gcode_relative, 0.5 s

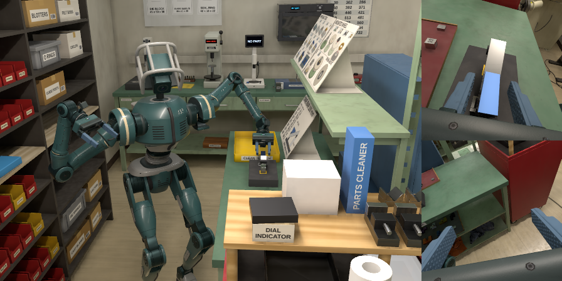R 290 -356 345, 71 48 -52, 57 -82 1, 110. L 290 434 108, 73 -54 -42, -59 -80 0, 49. Base. Camera 1780 -746 887, -81 47 -35, 51 86 -2

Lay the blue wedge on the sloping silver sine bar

T2 G91 G1 X25.7 Y-27.6 Z58.5 A0.0 B0.0 C0.0 S53.7
